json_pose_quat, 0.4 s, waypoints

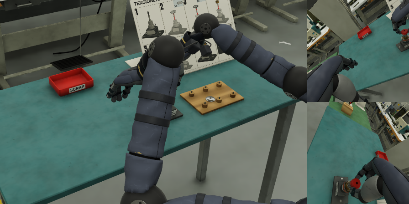R 700 0 113, 0 0 -100, 60 80 0, 11, tips 16 28 125, 15 64 126, 7 45 62, -10 43 56, -22 41 51. L 562 241 228, 0 0 -100, -100 0 0, 96, tips 15 12 123, 21 -106 124, 4 -106 125, -13 -107 122, -28 -104 102. Base. Camera -95 804 852, 60 -56 -58, -67 -74 3
{"right": {"position": [0.700, 0.000, 0.113], "rotation": [0.001, -0.314, -0.950, 0.000], "gripper": 0.011, "thumb": [0.016, 0.028, 0.125], "index": [0.015, 0.064, 0.126], "middle": [0.007, 0.045, 0.062], "ring": [-0.010, 0.043, 0.056], "little": [-0.022, 0.041, 0.051]}, "left": {"position": [0.562, 0.241, 0.228], "rotation": [0.000, 0.707, -0.707, 0.000], "gripper": 0.096, "thumb": [0.015, 0.012, 0.123], "index": [0.021, -0.106, 0.124], "middle": [0.004, -0.106, 0.125], "ring": [-0.013, -0.107, 0.122], "little": [-0.028, -0.104, 0.102]}, "base": [0.000, 0.000, 0.000]}

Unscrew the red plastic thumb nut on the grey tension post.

{"right": {"position": [0.701, 0.000, 0.115], "rotation": [0.001, -0.314, -0.949, 0.000], "gripper": 0.000, "thumb": [0.014, 0.042, 0.121], "index": [0.017, 0.051, 0.122], "little": [-0.021, 0.041, 0.051]}}
